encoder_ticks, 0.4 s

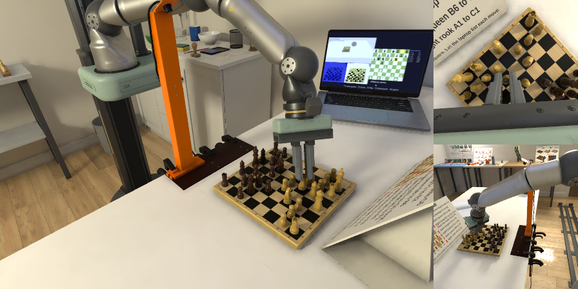R joints -26 76 -38 52 26 43 38, 796 68 803, 33 -24 -91, -59 -81 0, 10. Torso joints 530. Camera 1032 -346 1169, -67 52 -53, 65 76 -7
1757,2910,1613,2643,2342,2537,2483,10,530

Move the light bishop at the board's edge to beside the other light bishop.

1759,2920,1615,2637,2343,2533,2486,9,530
